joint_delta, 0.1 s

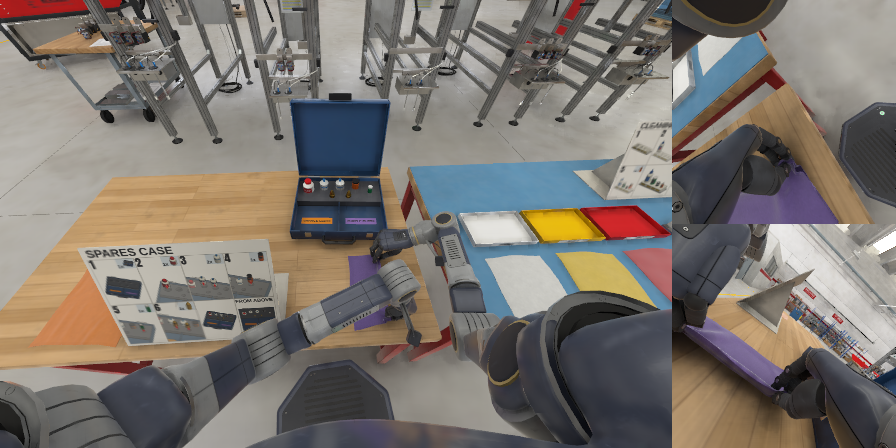R joints 45 29 -35 58 76 -95 -101, 461 -197 24, 4 41 -91, 9 91 41, 0, tips 18 40 125, 27 51 125, 6 47 125, -10 42 57, -22 41 52. L joints -40 33 -35 72 19 -85 -14, 275 -183 23, 4 41 -91, -5 91 41, 0, tips 16 -50 120, 25 -57 125, 5 -54 124, -10 -42 57, -22 -41 52. Torso joints 635. Base. Head -8 52. Camera 108 -12 690, 61 -8 -79, -14 -99 0

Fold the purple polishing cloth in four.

R501500500501500498501509t497494499i496510500m500514501r500499505l501499504 L500501500501500498501510t499518504i499497500m501494501r500501504l501502506 B500500500 E500500
